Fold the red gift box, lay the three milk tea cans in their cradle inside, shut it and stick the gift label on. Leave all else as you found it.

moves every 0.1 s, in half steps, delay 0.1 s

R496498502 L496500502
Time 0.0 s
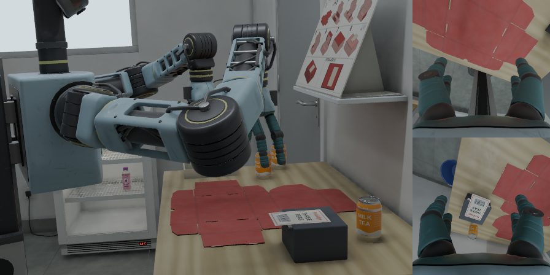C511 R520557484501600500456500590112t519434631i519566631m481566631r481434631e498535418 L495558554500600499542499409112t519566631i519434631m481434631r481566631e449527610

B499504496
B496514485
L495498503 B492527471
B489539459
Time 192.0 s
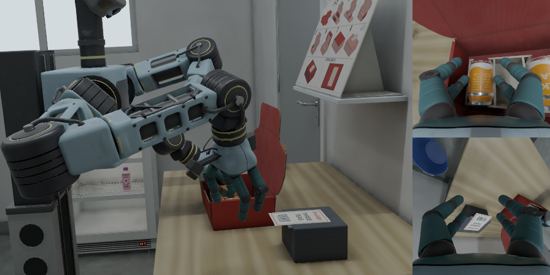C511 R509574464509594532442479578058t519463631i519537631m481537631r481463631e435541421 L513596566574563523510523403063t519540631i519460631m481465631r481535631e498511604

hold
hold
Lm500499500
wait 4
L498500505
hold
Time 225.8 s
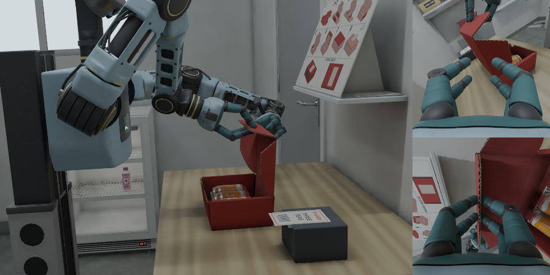C511 R523557550594533510467594494000t518489631i519503629m481503630r481488631e479478499 L540569595473519406415541533034t519525631i519475631m481475631r481525631e483531653

R496538500505498460500i500483490m500483489r500518491e529558599 L496498497
R497528499504498476500e530550554
R500520500e529538519
hold
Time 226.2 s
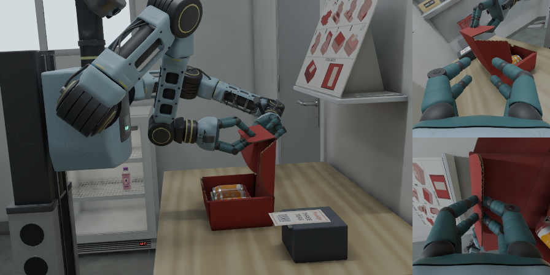C511 R522562550598515511485599497000t518489631i519504630m481504630r481489630e483486511 L540569595473519406415541533034t519525631i519475631m481475631r481525631e483531653

hold
Rt500513495m500481488r500517493
R499504498
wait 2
R498482496498500519500t500507498i500490495m500490495r500509497
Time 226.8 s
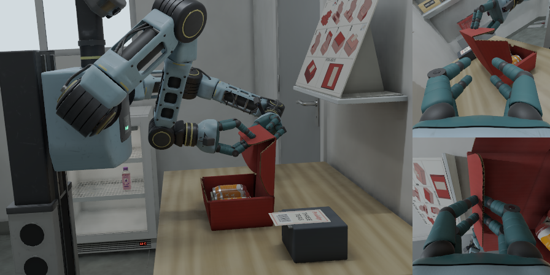C511 R523562550598515511486599497000t518489631i519504630m481504630r481489631e484487511 L540569595473519406415541533034t519525631i519475631m481475631r481525631e483531653

R496462495496500537500t500500499i500501500m500501500r500500499
R497442495495502560500t500498500i500502500m500502500r500498500
R495432494493500570500t500496500i500504500m500504500r500496500
R471420494496498562500t500489500i500514500m500515500r500490500
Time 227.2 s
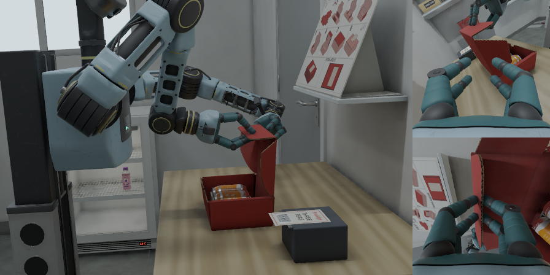C511 R522557549593536509464593494003t518487631i519506630m481506631r481487631e480478492 L540569596473519406415541533034t519525631i519475631m481475631r481525631e483531653

R447416490502498550500t500485500i500519500m500519500r500483499
R455432457514512553500t500491500i500516500r500488500
R484454419527528567500i500509500m500509500r500496500
R509472389535542579500
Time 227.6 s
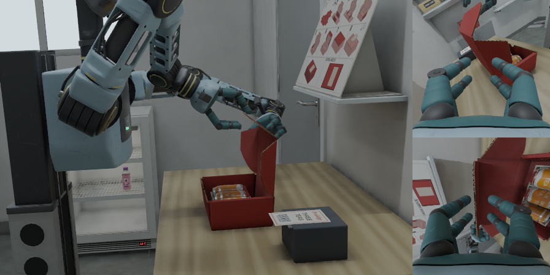C511 R516545545577563508437577498033t518474631i519523631m481523631r481473631e474477469 L539569595473519406415541533034t519525631i519475631m481475631r481525631e483531653

R522482374538550584500
R525486371535556583500e486574387
R524486369531560583500e487566417
R521486372525564581500e492556442
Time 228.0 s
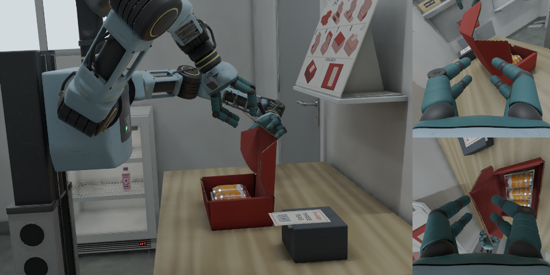C511 R520542525543590507414539532035t518474631i519525631m481525631r481474631e472489447 L540569595473519406415541533034t519525631i519475631m481475631r481525631e483531653

R520486375523566580500e501548460
R521488377520568579500e508540474
R523492381519570577500e513532485
R524498398518572576500e521528497
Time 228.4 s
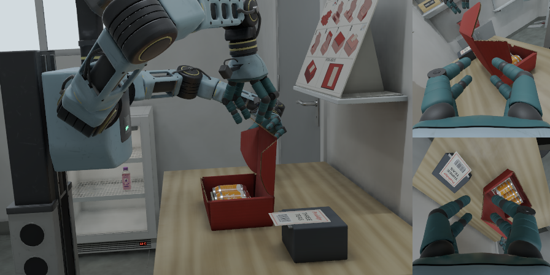C511 R523540504502599511425494566035t518474631i519525631m481525631r481474631e472497441 L540569595473519406415541533034t519525631i519475631m481475631r481525631e483531653

R523504423519574573500e532526507
R523516469519574573500e546530518
R524530513521572572500e557542522
R530546554525572570500e565560525
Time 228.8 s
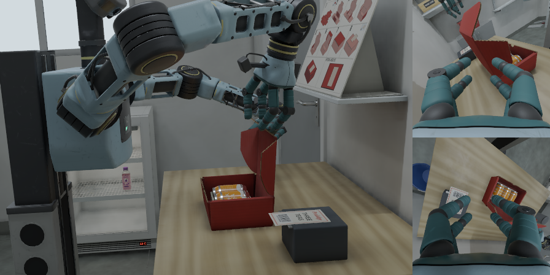C511 R527542493469590529468461587035t518474631i519525631m481525631r481474631e478502442 L540569595473519406415541533034t519525631i519475631m481475631r481525631e483531654

R537562578527570571500e567582526
R549574581532568571500e569602529
R561582573535566574500e565622534
R569590560538562575500e560642542 Le504502498
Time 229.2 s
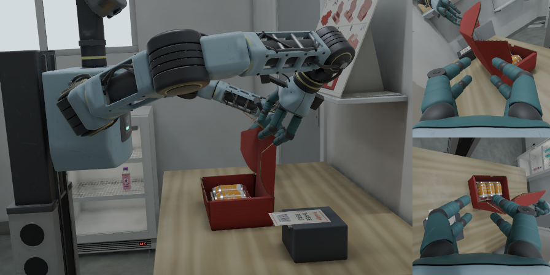C511 R533550504453571553516448584035t518474631i519525631m481525631r481474631e486512446 L540569595473519406415541533034t519525631i519475631m481475631r481525631e483531654

R571594551539556577500e549652556
R562586541538546571500e541642567
R549572532533536560500e532618571
R527550520522522538500e518578556
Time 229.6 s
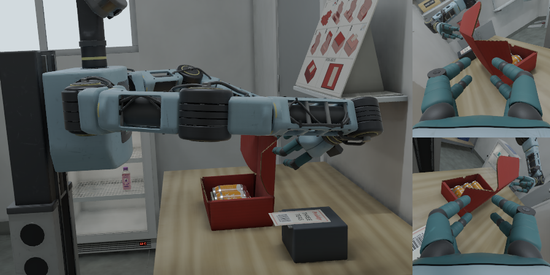C511 R546565514452532582566452558035t518474631i519525631m481525631r481474631e497539457 L540569595473519406415541533034t519525631i519475631m481475631r481525631e483531654

R511526510
R502508504505506506500
R498502501
hold
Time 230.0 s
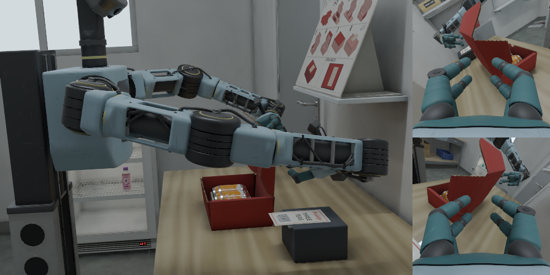C511 R548570516454520587576457549035t518474631i519525631m481525631r481474631e498544461 L540569595473519406415541533034t519525631i519475631m481475631r481525631e483530653

hold
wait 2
R496498502
R497496504
hold
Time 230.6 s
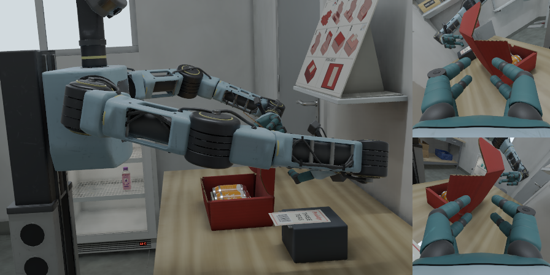C511 R549570517455519587576457549035t518474631i519525631m481525631r481474631e498544461 L540569595473519406415541533034t519525631i519475631m481475631r481525631e483530653

R496498502
hold
hold
R475498512t500494500i500506500m500506500r500494500 L482496482500502500500t500506500i500494500m500494500r500506500
R456494523500502500500e469514448 L469492464
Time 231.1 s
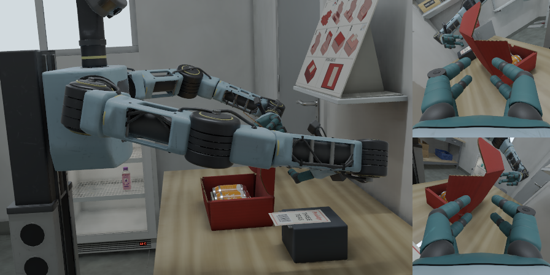C511 R548570517455519587576457549035t518474631i519525631m481525631r481474631e497544460 L540569595473519406415541533034t519526631i519475631m481475631r481525631e483530654

R441492530499502498500e460520439 L459490455499504498500
R440490528500502496500m500503500e462520447 L456490459499502494500i500497500
R445492524501502488500e461520454 L455492466501502488500
R448496520502500481500e464522462 L455494470502500481500m500499500
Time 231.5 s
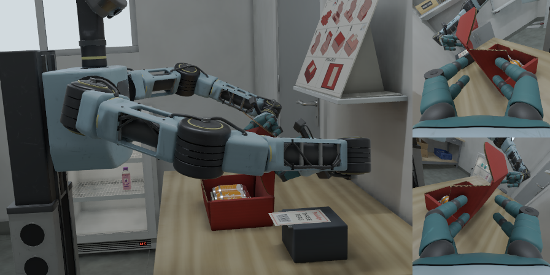C511 R540569522456520588576456548046t518469631i519531631m481531631r481469631e490547450 L534568588472519406416543534046t519531631i519469631m481469631r481531631e479528657

R448498520503500474500e460524463 L451496472501500475500
R447500519503500470500e462522467 L450498470502500468500
R448502520505500464500 L450500469503500463500
R450506520503500461500 L452502470503500461500
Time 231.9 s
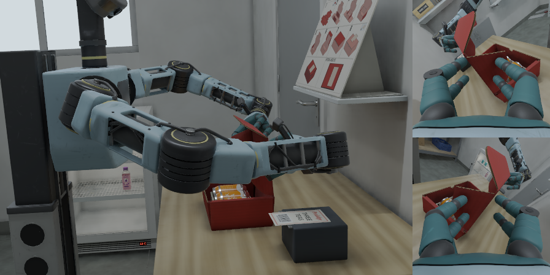C511 R532569525460525588569445547046t518469631i519531631m481531631r481469631e483551443 L526568583475525406423554535047t519532631i519468631m481469631r481531631e472526663

R452508516504500458500t501500500 L455508475503500459500
R453510509504500458500 L457512483504500458500
R455514504505500454500 L455518490504500452500i500501500
R452520501504498447500 L453522494506500446500
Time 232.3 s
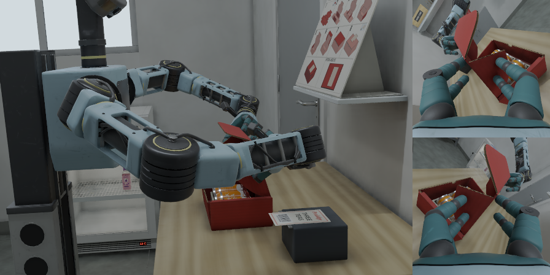C511 R525570528467532589553429546047t519468631i519531631m481531631r481468631e476550437 L519570580482532407438570536048t519532631i519467631m481469631r481532631e465526667

R451526499505498440500 L451528495505500440500i500502500
R452532496506498437500t499500500 L449534495506502437500
R454538497507500435500i500501501r500501501 L452538496505502436500
R459538497507500439500 L458538496506502437500
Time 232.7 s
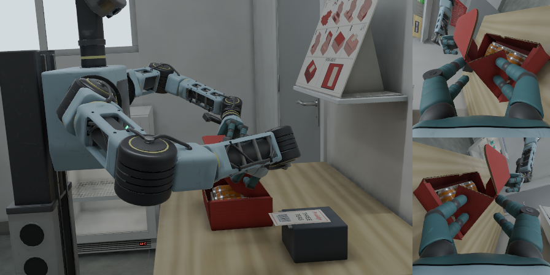C511 R517575527479539590526414544047t519468631i519531631m481531631r481468631e467549430 L512575579494539408465586538048t519532631i519467631m481469631r481532631e454529672

R471528499504498456500r500502501 L471528496504500456500i500503500
R485514501502498477500 L483514497502500477500
Lt499499501
hold
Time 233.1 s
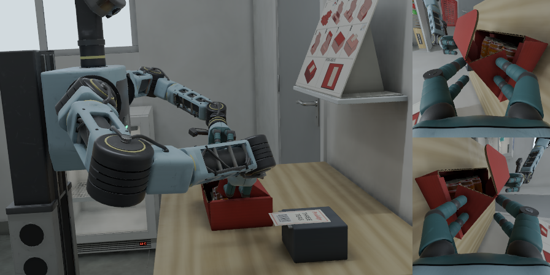C511 R513579527489541591504409542048t518468631i519532632m481531631r481467632e461548427 L507579579504541409486590540048t519532631i519468631m481469631r481532631e449531674

R498500501
Rr500503499 L499500498t500499500
hold
R498498496 L500500500504502500500t500499499i500503500r500498500
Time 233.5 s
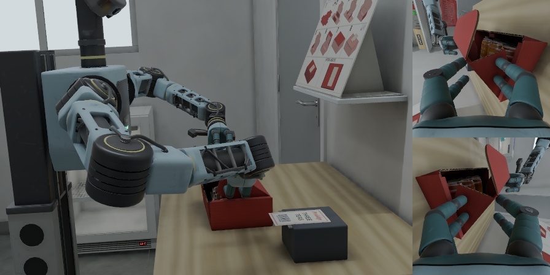C511 R513579527489541591504409542048t518468631i519532632m481531631r481468631e461548427 L507579579504541409487590541047t518532632i519468631m481469631r481532631e449531674

R498498486r500503500 L504502500516502501500t500499499
R501492469 L507500501532504502500
R504486452r500503500 L510498502551506505500
R489466454486496502500r500499500 L510492502564506505500
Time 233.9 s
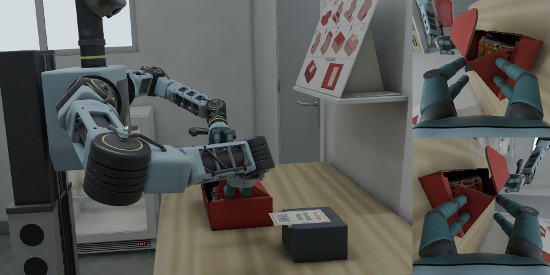C511 R513579524489541591504409542048t518468631i519532632m481531631r481470631e459546426 L508580579502551414487585550047t518531631i519468631m481469631r481531631e452528673

R458440476458490505500 L512490501571506506500i500504499r500501500
R430424507433486503500 L512488503573504505500r500501500
R417424535418486499500e564466518 L513488505571504506500t500501500
R417440559412490493500e615480552 L513488505566504504500
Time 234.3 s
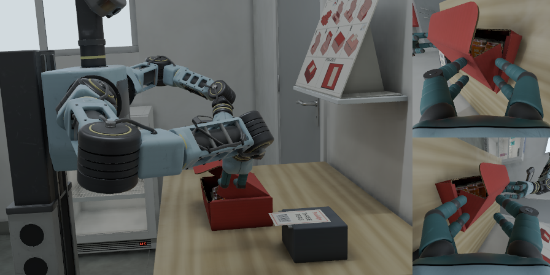C511 R506570520483561578502421562048t518468631i519532632m481532631r481469631e461540426 L510579579496580440487560579046t518531631i519469631m481469631r481531631e463517667

R421460582411494485500 L512490501557504504500
R426480597412498473500 L509492500543504502500
R429498602415498465500
R434514593424500461500
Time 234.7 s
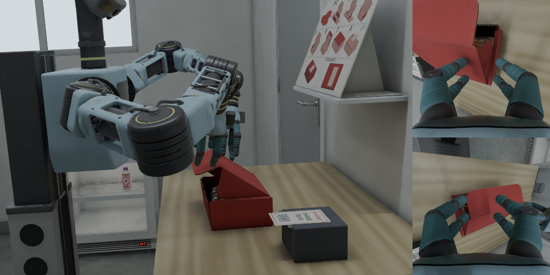C511 R493564533487592537494462592048t518468631i519532632m481532631r481469631e490535446 L512578580493594467488532594046t518532631i519470631m481469631r481532631e471508658

R441528577436500464500 L496498502
R456528552455500470500 Li500501501
R473520526
Li500501501
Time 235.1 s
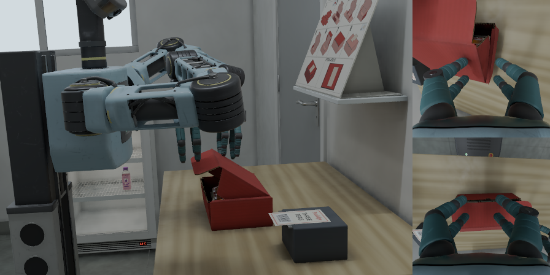C511 R485568545506600502490498599048t518468631i519532632m481532631r481469631e503527472 L512577581493595469488530595046t518532631i519469631m481469631r481532631e471507658

Li500501500
hold
R497500499500500500500 Li500499500
hold
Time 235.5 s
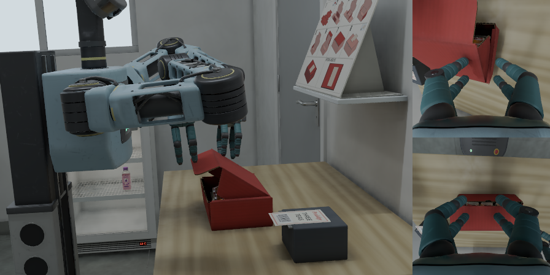C511 R484569545508600501490500599048t518468631i519532632m481532631r481469631e503526473 L512577580493595469488530595045t518532631i519471631m481469631r481532631e471507658

Li500498500
Li500498500
Li500498500
hold
Li500498500
hold
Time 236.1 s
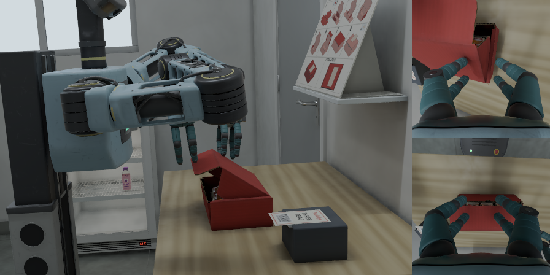C511 R484569545508600500490500599048t518468631i519532632m481532631r481469631e503526473 L512577581493595469488530595047t518532631i519468631m481469631r481532631e471507658

hold
R508522498 L497502499
R519544498 L495504498
R521556497 L495506498
R516552497 L493508499
R513546498 L493508499i500501501
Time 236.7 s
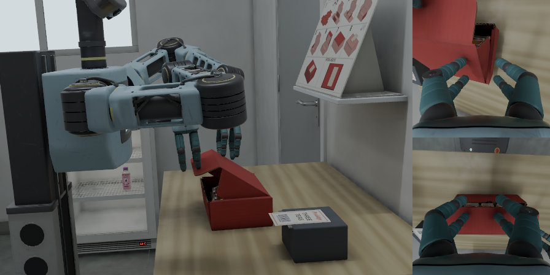C511 R487576545508600500490500600048t518468631i519532632m481532631r481469631e503530472 L511578581493595469488530595048t518532631i519467631m481469631r481532631e471507658

R514542498 L493508499
R517536499 L493508499
R519532498 L493508499i500501500
R517528499 L492508497
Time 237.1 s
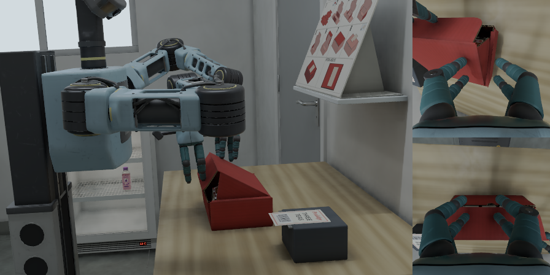C511 R489583545508600500490501599048t518468631i519532632m481532631r481470631e503534471 L510580581493595469489530595047t518532631i519468632m481469631r481532631e471508658

R515526499r500498500 L490510498
R509528500r500498501 L488514497
R502528499 L488516497
R500522500r500497501 L490512498i500500499
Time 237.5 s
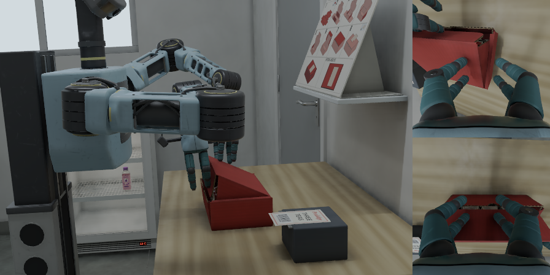C511 R492587545508600500490501600048t518468631i519532632m481532631r481469631e502536470 L509582580493595469488530595047t518532631i519468632m481469631r481532631e471509659

R499512498
L497502499
hold
hold
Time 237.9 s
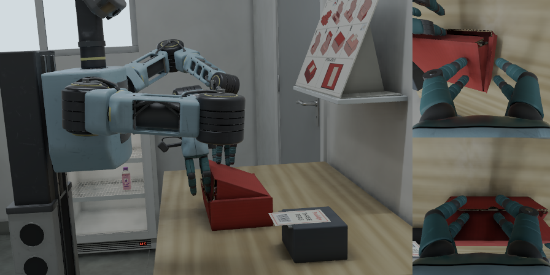C511 R491589545508600500490500600048t518468631i519532632m481532631r481468631e502537470 L508583580493595469488530595047t518532631i519469631m481469631r481532631e471509659

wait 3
L502500499
hold
hold
L500500500
hold
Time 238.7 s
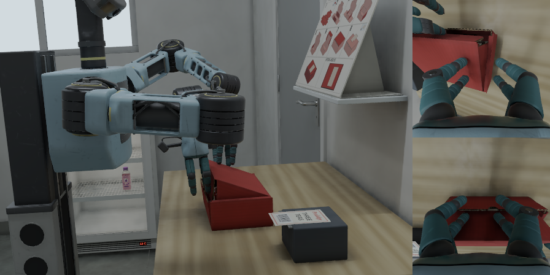C511 R491589545508600500490500600048t518468631i519532632m481532631r481468631e502537470 L508583581493595469489530595047t518532631i519469631m481469631r481532631e471509659

hold
R490494498 L496504497501500497500
R480486496 L496508495500500496500
R473472495 L492516497501500493500
R472458489r500499500 L488524497501500488500i500500501
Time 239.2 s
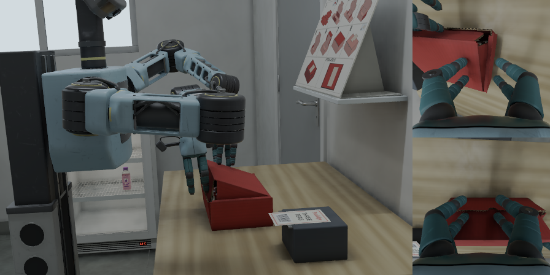C511 R490588545508600501490500600048t518468631i519532632m481532631r481468632e502536470 L508584580494595469489530595047t518532631i519469630m481469631r481532631e471509659

R478446482r500501499e498470490 L486528498502500486500i500500501
R484442472e493466477 L486530498502500486500e500508504
R495446461 L488530497502500486500i500500501e501514506
R502456453 L489530496503500488500e504522505
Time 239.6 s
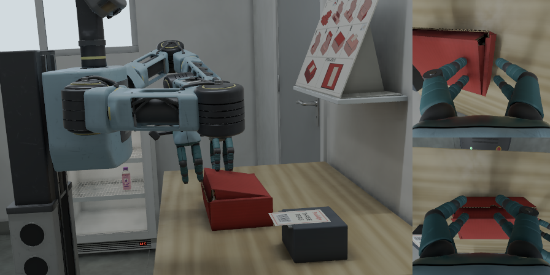C511 R487579541508600501490500599048t518468631i519532632m481532631r481468631e502531467 L507589580502595469491531595047t518532631i519468631m481469631r481532631e471510660

R504470463 L492526497501500488500e503522505
L494520496502500490500e503520505
L495514498501500493500e502518504
L497510499502500495500e501518506
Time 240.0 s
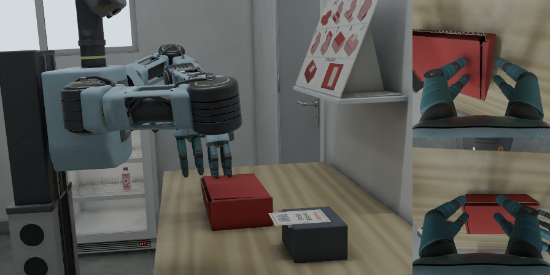C511 R487575537508600501490500599048t518468631i519532632m481532631r481468631e500529462 L506593580508595470493530595047t518532631i519468631m481469631r481532631e471514661

L498506501e500510504
hold
Li500501500
L499502498
Li500502500
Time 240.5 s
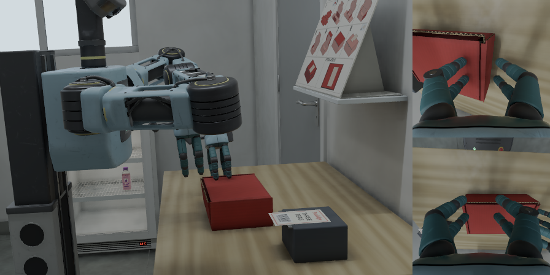C511 R488575537508600501490500599048t518468631i519532632m481532631r481468631e500529462 L506593580509595470493530595048t518532631i519467632m481469631r481532631e470515662

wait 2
L499488498i500502499
L497474499
L497452504
L496436506i500499500
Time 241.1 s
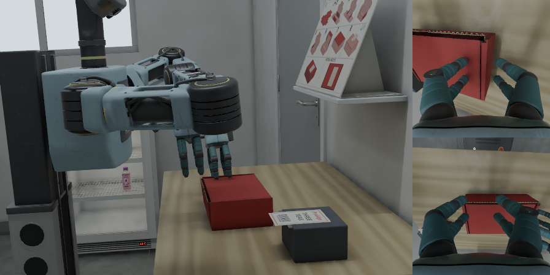C511 R488575537508600501490500599048t518468631i519532632m481532631r481468631e500529462 L506591580509595471493530595046t518532631i519469631m481469631r481532631e469514662

L498430510
L496436511
L496456506
hold
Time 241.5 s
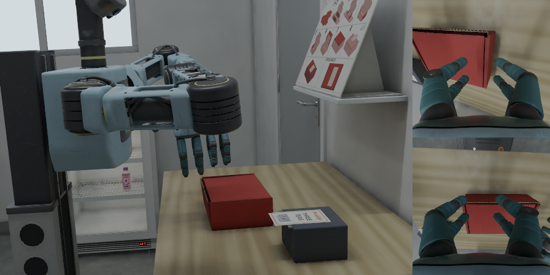C511 R487575537508600501490500599048t518468631i519532632m481532631r481468631e500529462 L506580582509595471493530595047t518532631i519469631m481469631r481532631e465512665

hold
hold
hold
B496500495
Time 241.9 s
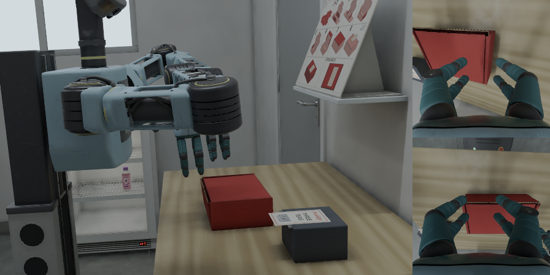C511 R488575537508600501490500599048t518468631i519532632m481532631r481468631e500529462 L506579582509595471493530595047t518532631i519469631m481469631r481532631e465512665

B486499481
B472498464
B462497450
L489494496 B458497445
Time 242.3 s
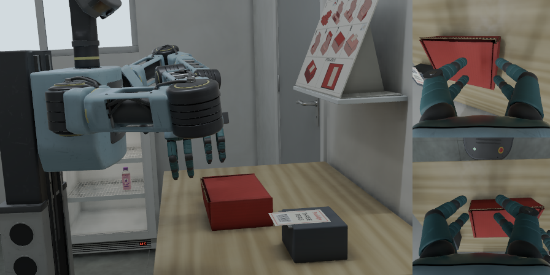C511 R476575529508600500500500600048t518468631i519532632m481532631r481468631e481529454 L498579572506595470502530595047t518532631i519469631m481469631r481532631e465512659

B461498450
B471498463
B486499481
hold
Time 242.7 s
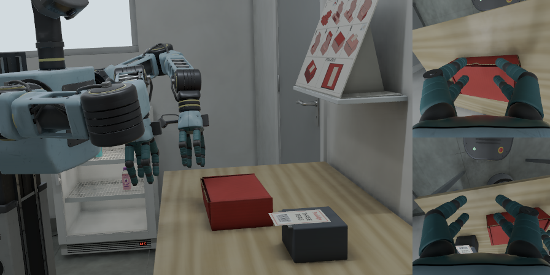C511 R459574521509600499511500599048t518468631i519532632m481532631r481468631e457529446 L487578562503595470513530595047t518532631i519469631m481469631r481532631e465512651

hold
hold
hold
hold
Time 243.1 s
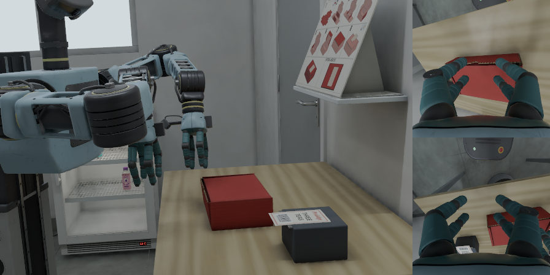C511 R461575521508600499511500599048t518468631i519532632m481532631r481468631e458529446 L489579562502595470513530595047t518532631i519469631m481469631r481532631e465512651

hold
hold
R532510483488478488500t500503500i500496499m500497500r500503500 L515500504505518496500t500497500i500503500m500503500r500496500
R562522464477456475500t500512500i500487499m500488500r500512500 L528500511510538493500t500495500i500505500m500505500r500495500
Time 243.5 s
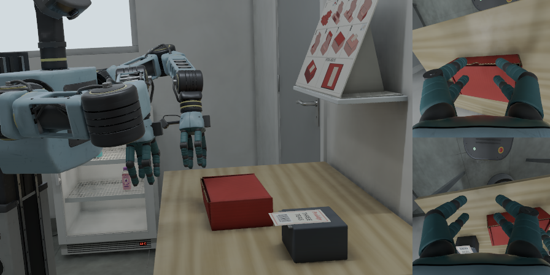C511 R462575521510600498508501600047t518469631i519532631m481531631r481469631e457529446 L489579562502595470515529594046t518531631i519469631m481469631r481531631e465512651

R590532446464436466500 L541500516514556491500r500495500
R606540434455426462500t500503499i500494499m500495499r500505499 L549500519515564490500t500495500i500505500m500505500r500495500
R619544428451420461500t500513496i500479493m500479493r500521493 L552498522515568490500t500495500i500505500m500505500r500495500
R624546426448418460500t500505499i500493498m500492498r500507498e477486471 L552498522514570491500t500495500i500505500m500505500r500495500
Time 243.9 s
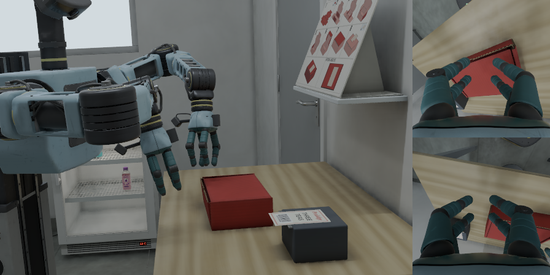C511 R479582512532593485472525593021t518480630i519518630m481518630r481482629e456529444 L496579566498597478548521585034t518525631i519475631m481475631r481525631e469512648

R623548428447418463500t500516495i500478491m500477491r500522491e476492474 L552498522513572494500t500495500i500505500m500505500r500495500
R621548434447416463500t500496502i500508503m500507503r500493503e476494472 L552498522513574494500t500496500i500505500m500505500r500495500e525496468
R610550452449416462500i500510504m500510504r500490504e480502476 L552500522512574497500t500496500i500505500m500505500r500495500
R602542467451414461500 L552498522512574497500t500496500i500504500m500505500r500495500
